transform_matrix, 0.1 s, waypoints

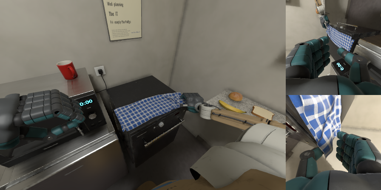R 421 -689 45, 75 -47 -46, 39 -24 89, 22, tips 0 -26 180, 43 22 183, 14 22 183, -14 22 183, -43 22 183. L 391 48 340, 8 -85 -52, -10 51 -86, 26, tips 0 27 180, 43 -24 183, 14 -24 183, -14 -24 183, -43 -24 183. Head -31 39. Camera 92 -48 604, 66 -40 -63, -52 -85 0
right matrix: 0.526 0.395 0.754 0.421 0.851 -0.245 -0.465 -0.689 0.001 0.886 -0.465 0.045; gripper: 0.022; thumb: 0.000 -0.026 0.180; index: 0.043 0.022 0.183; middle: 0.014 0.022 0.183; ring: -0.014 0.022 0.183; little: -0.043 0.022 0.183
left matrix: -0.992 -0.095 0.081 0.391 -0.118 0.509 -0.853 0.048 0.040 -0.856 -0.516 0.340; gripper: 0.026; thumb: 0.000 0.027 0.180; index: 0.043 -0.024 0.183; middle: 0.014 -0.024 0.183; ring: -0.014 -0.024 0.183; little: -0.043 -0.024 0.183
head: -0.549 0.681

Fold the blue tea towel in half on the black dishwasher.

right matrix: 0.533 0.394 0.749 0.418 0.846 -0.253 -0.469 -0.687 0.004 0.884 -0.468 0.040; gripper: 0.011; thumb: 0.000 -0.019 0.180; index: 0.043 0.016 0.183; middle: 0.014 0.016 0.183; ring: -0.014 0.016 0.183; little: -0.043 0.016 0.183
left matrix: -0.992 -0.099 0.074 0.391 -0.115 0.508 -0.854 0.047 0.047 -0.856 -0.515 0.340; thumb: 0.000 0.028 0.180; middle: 0.014 -0.025 0.183; ring: -0.014 -0.025 0.183
head: -0.536 0.678
